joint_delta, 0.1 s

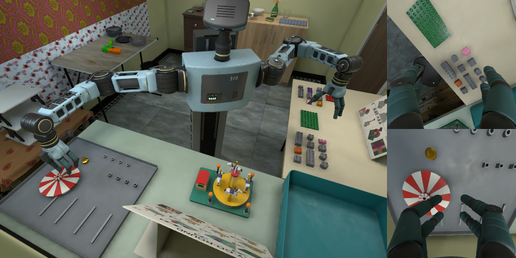R joints 105 108 -101 79 88 -91 -90, 278 -669 903, 6 4 -100, 48 88 6, 33, tips 19 -24 131, 19 24 131, -19 24 131, -19 -24 131. L joints 84 141 -75 131 -78 96 13, 168 504 978, 0 -1 -100, 92 39 0, 112, tips 19 66 131, 19 -66 131, -19 -66 131, -19 66 131. Torso joints 645. Base. Camera 838 -254 1575, -72 12 -69, 16 99 1

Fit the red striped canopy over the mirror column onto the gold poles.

R488447453315530559370499t500500500i500500500m500500500r500500500 L500500501500500500501500t500500500r500500500 B500500500
